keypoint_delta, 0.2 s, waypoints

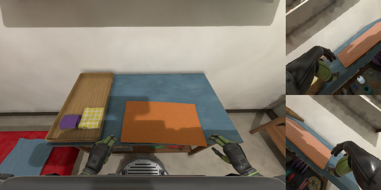R 351 566 136, -19 76 62, -22 -65 73, 42, tips 15 20 125, 23 76 125, 7 77 125, -10 41 66, -21 39 60. L -151 567 136, 20 76 62, -23 66 -72, 40, tips 15 -19 124, 24 -75 125, 6 -74 125, -10 -41 66, -21 -39 59. Base. Head 0 51. Camera 1382, 0 78 62, 100 0 0

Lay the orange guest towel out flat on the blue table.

R501498500498497500499504494t500499500i500498500m500499500r500500500l500500500 L498497499500504494504498501t500500500i500500500m500500500r500500500l500500500 B500500500 E500499
